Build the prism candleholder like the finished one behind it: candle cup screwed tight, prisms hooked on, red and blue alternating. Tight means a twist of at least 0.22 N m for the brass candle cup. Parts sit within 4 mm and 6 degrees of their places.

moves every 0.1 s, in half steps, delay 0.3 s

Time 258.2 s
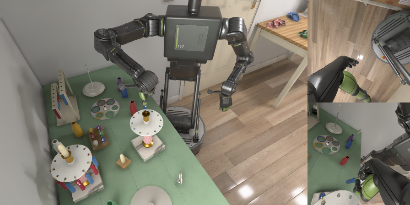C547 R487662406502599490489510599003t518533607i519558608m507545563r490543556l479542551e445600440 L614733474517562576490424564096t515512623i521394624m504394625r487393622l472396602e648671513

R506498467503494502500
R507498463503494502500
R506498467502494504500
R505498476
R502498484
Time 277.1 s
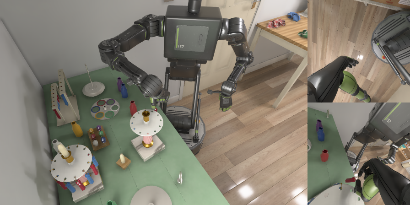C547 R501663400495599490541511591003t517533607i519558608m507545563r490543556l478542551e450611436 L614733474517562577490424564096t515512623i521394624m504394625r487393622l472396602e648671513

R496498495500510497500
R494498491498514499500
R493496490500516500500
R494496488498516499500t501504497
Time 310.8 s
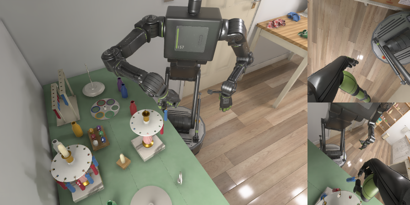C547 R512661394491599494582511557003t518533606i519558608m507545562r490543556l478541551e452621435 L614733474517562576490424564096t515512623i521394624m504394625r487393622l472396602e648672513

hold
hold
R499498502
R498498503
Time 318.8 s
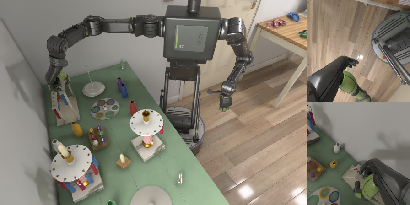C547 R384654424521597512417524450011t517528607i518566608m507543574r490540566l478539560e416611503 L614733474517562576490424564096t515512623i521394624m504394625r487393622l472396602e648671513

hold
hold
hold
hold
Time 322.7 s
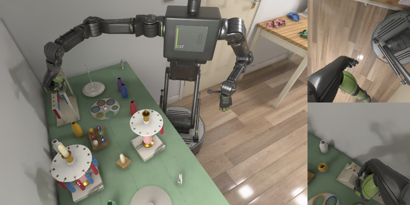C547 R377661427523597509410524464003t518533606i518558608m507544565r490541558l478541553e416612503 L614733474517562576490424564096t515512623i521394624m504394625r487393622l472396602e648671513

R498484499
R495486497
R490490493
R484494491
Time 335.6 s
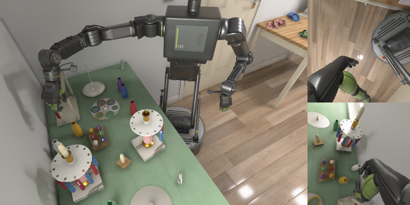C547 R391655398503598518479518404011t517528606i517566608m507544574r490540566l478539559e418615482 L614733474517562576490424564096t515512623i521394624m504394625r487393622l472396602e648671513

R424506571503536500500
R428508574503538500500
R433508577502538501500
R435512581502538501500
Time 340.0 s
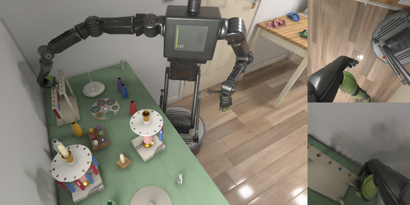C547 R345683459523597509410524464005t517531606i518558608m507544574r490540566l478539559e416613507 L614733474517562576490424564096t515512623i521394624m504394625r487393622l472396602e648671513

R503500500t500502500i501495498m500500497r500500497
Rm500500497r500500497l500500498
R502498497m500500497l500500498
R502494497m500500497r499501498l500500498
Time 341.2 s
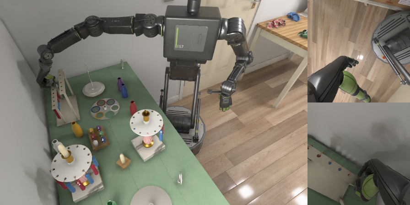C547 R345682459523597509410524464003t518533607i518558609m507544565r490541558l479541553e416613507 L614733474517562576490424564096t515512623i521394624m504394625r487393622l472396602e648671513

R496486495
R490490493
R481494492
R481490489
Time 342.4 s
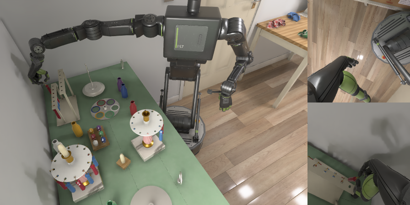C547 R340670457523597509410524464003t518533607i519558608m507545563r490543556l478542551e416614499 L614733474517562576490424564096t515512623i521394624m504394625r487393622l472396602e648671513

R509446484
R516458470502496501500
R527466455502494501500
R537472441500492500500
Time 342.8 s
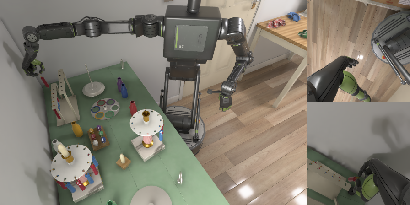C547 R340655457523597509410524464003t518533607i519558608m507545563r490543556l478542551e416611498 L614733474517562576490424564096t515512623i521394624m504394625r487393622l472396602e648671513

R548478426499490502500
R555486416499486502500
R563492412500482500500
R566498412500478500500
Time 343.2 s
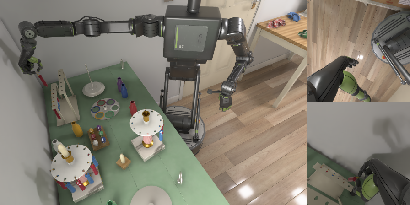C547 R345647448522597510411524460003t518533607i519558608m507545563r490543556l478542551e416610495 L614733474517562576490424564096t515512623i521394624m504394625r487393622l472396602e648671513

R568502411499476502500
R570504415497476500500e503502475
R573504419497476500500e503500472
R574506420497474500500
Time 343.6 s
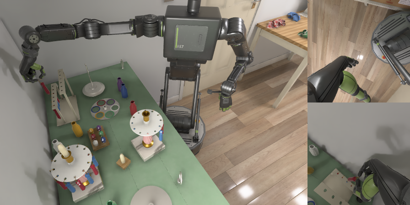C547 R357646429519597512417523449003t518533607i519558608m507545563r490543556l478542551e417611490 L614733474517562576490424564096t515512623i521394624m504394625r487393622l472396602e648671513

R576508421499472502500
R579508424499472502500
R579510427497472500500
R581510428497470500500
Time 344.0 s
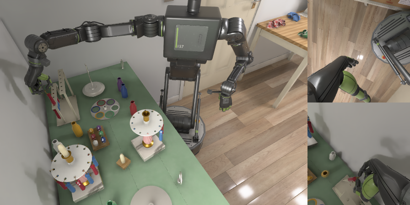C547 R372647411516598514428521434003t518533607i519558608m507545563r490543556l478542551e418612484 L614733474517562576490424564096t515512623i521394624m504394625r487393622l472396602e648671513

R583510432497468500500
R586510434497468500500
R587510437497470500500e516502460
R590510439497468500500
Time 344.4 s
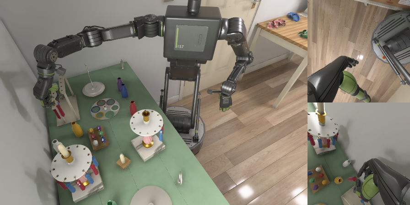C547 R389650394511598516444520419003t518533607i519558608m507545563r490543556l478542551e420614476 L614733474517562576490424564096t515512623i521394624m504394625r487393622l472396602e648671513

R591508442497468500500
R594510444497466500500
R597510446497466500500
R596510451497466500500
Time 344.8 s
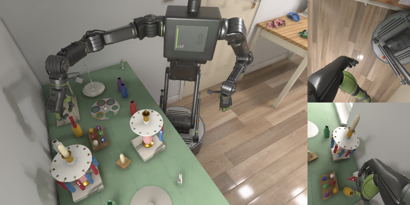C547 R407653380506598517465518408003t518533607i519558608m507545563r490543556l478542551e424616467 L614733474517562576490424564096t515512623i521394624m504394625r487393622l472396602e648671513

R599510455496468499500
R601510459496468499500
R600508463497468500500e532504462
R603508466497466500500e535504461
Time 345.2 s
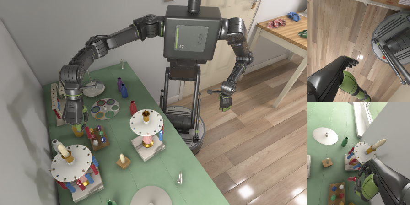C547 R428655367501599516490516402003t518533607i519558608m507545563r490543556l478542551e430618457 L614733474517562576490424564096t515512623i521394624m504394625r487393622l472396602e648671513

R603508470497468498500e536506464
R603508476497470498500
R606506480497470498500
R608506486498470499500
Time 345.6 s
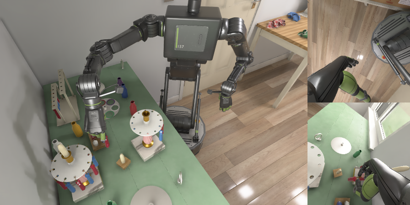C547 R449658358497599514515514402003t518533607i519558608m507545563r490543556l478542551e437620448 L614733474517562576490424564096t515512623i521394624m504394625r487393622l472396602e648671513

R607504491498472499500
R603504497498476499500
R600502505497478498500
R591502511497480498500e526500481
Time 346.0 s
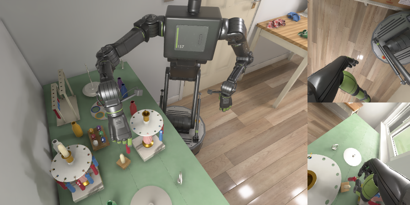C547 R472660353496599512537512408003t518533607i519558608m507545563r490543556l478542551e446622440 L614733474517562577490424564096t515512623i521394624m504394625r487393622l472396602e648671513

R577500513498484499500e522500486
R559500517500490500500e516504492
R543502523500492500500
R522502521
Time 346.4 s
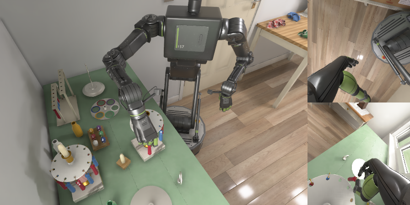C547 R494662352495599509553511416003t518533607i519558608m507545563r490543556l478542551e453623435 L614733474517562577490424564096t515512623i521394624m504394625r487393622l472396602e648671513

hold
hold
R499498502
hold
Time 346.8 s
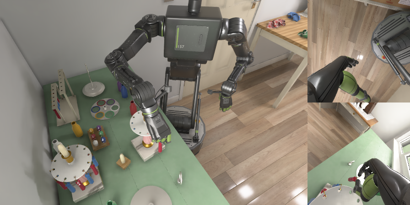C547 R504662356494599509558511419003t518533607i519558608m507545563r490543556l478542551e455624434 L614733474517562577490424564096t515512623i521394624m504394625r487393622l472396602e648671513

R498498506503500500500
R493496510507500500500
R490496515512500501500
R487496518513500499500
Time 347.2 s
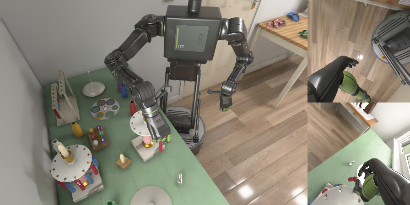C547 R504662356494599509558511419003t518533607i519558608m507545563r490543556l478542551e455624434 L614733474517562577490424564096t515512623i521394624m504394625r487393622l472396602e648671513

R488496516513500499500
R488496513509500501500
R491498513506500502500
R491498513
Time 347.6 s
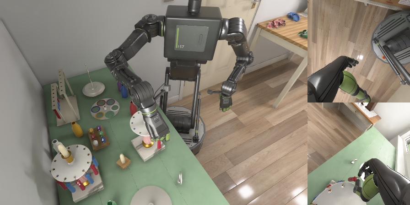C547 R503662359494598516558517420003t518533607i519558608m507545563r490543556l478542551e455624434 L614733474517562577490424564096t515512623i521394624m504394625r487393622l472396602e648671513

R493500513
R496500509
R497502505
R498502503
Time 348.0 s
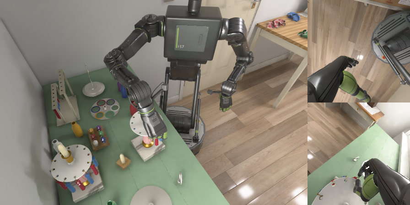C547 R500662362493597521558521421003t518533607i519558608m507545563r490543556l478542551e454623434 L614733474517562577490424564096t515512623i521394624m504394625r487393622l472396602e648671513

R499504502
R499506502
R499506502
R499506502
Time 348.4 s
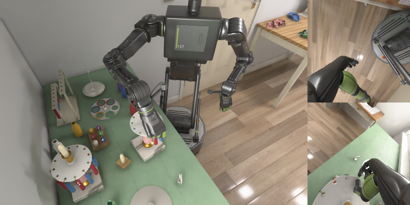C547 R500663363493597521558521421003t518533607i519558608m507545563r490543556l478542551e453624435 L614733474517562577490424564096t515512623i521394624m504394625r487393622l472396602e648671513

R500504503
R500504503
hold
hold
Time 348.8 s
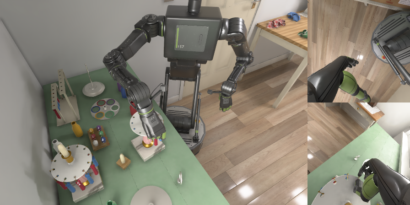C547 R499665363493597521558521421003t518533607i519558608m507545563r490543556l478542551e453625435 L614733474517562577490424564096t515512623i521394624m504394625r487393622l472396602e648671513

Rt500501499i500497499
Rt500500501i500499500
Rt500498500i500502500
Rt500495502i500505500
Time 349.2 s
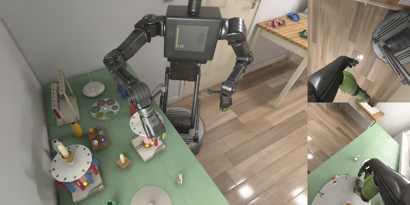C547 R500665363493598521558521421003t518533606i519558608m507545563r490543556l478542551e453625435 L614733474517562576490424564096t515512623i521394624m504394625r487393622l472396602e648671513

Rt499493501i499508500m500499503r500499502l500499501
Rt499493501m500499506r500497503l501498505
Rr500498506l500499503
Rt500496499i500500499m499500506r500499504l501498506
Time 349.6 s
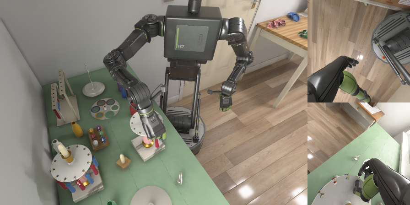C547 R500665363493597521558521421007t518531607i518561608m507545563r490543556l478542551e453625435 L614733474517562577490424564096t515512623i521394624m504394625r487393622l472396602e648671513

R499496502m499500506r500500503
R499490502t500499500r500500502
R503484500t500503500m500500503r500500502l500500502
R503482500t500504500r500500502
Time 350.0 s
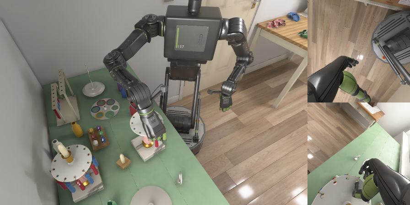C547 R500666363493597521558521421015t517525606i518566608m506544570r490540562l479540556e453625435 L614733474517562577490424564096t515512623i521394624m504394625r487393622l472396602e648671513

R503484500r500500502
Rt500502500r500500502
hold
hold
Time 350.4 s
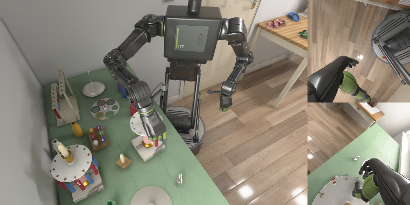C547 R500663362493597521558521421012t517527606i518565607m506543574r490540564l479539559e454624435 L614733474517562577490424564096t515512623i521394624m504394625r487393622l472396602e648671513

hold
hold
hold
hold
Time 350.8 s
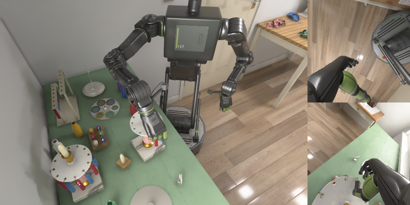C547 R500662362493597521558521421011t517528606i518565607m506543574r490540566l479539559e454624435 L614733474517562577490424564096t515512623i521394624m504394625r487393622l472396602e648671513

hold
hold
hold
hold
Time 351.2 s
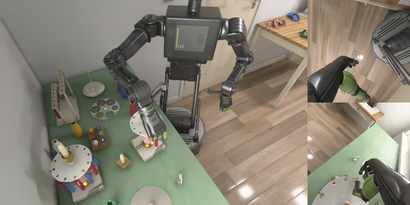C547 R500662362493597521558521421011t517528606i518565607m506543574r490540566l479539559e454624435 L614733474517562577490424564096t515512623i521394624m504394625r487393622l472396602e648671513

hold
hold
hold
hold
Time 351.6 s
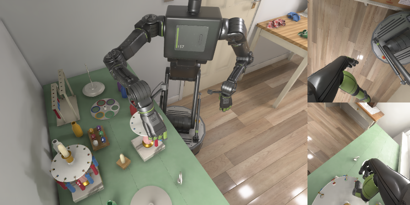C547 R500662362493597521558521421011t517528606i518565607m506543574r490540566l479539559e454624435 L614733474517562577490424564096t515512623i521394624m504394625r487393622l472396602e648671513

hold
hold
hold
hold
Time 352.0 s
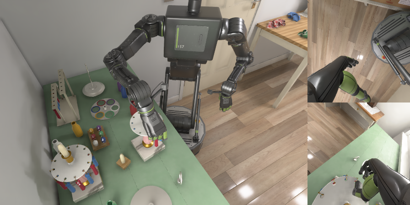C547 R500662362493597521558521421011t517528606i518565607m506543574r490540566l479539559e454624435 L614733474517562577490424564096t515512623i521394624m504394625r487393622l472396602e648671513

hold
hold
hold
hold
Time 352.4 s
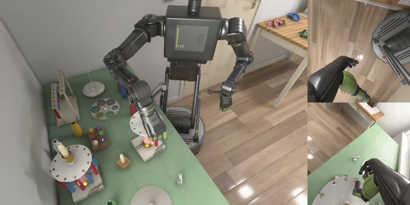C547 R500662362493597521558521421011t517528606i518565607m506543574r490540566l479539559e454624435 L614733474517562577490424564096t515512623i521394624m504394625r487393622l472396602e648671513

hold
hold
hold
hold
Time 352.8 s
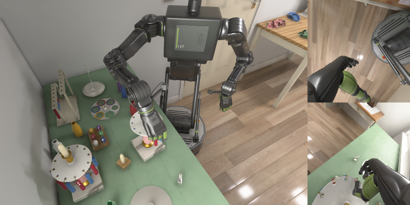C547 R500662362493597521558521421011t517528606i518565607m506543574r490540566l479539559e454624435 L614733474517562577490424564096t515512623i521394624m504394625r487393622l472396602e648671513

R503500507500494500500
R506502512500488500500
R510502517499480502500
R512500521498474503500
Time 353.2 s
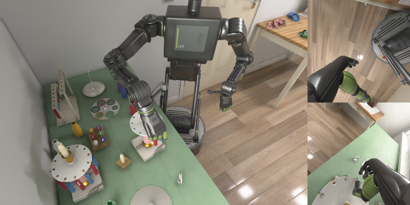C547 R500662362493597521558521421011t517528606i518565607m506543574r490540566l479539559e454624435 L614733474517562577490424564096t515512623i521394624m504394625r487393622l472396602e648671513

R513498524499470504500
R514494525499468504500
R513490524498468503500
R511488523498468503500e498490499
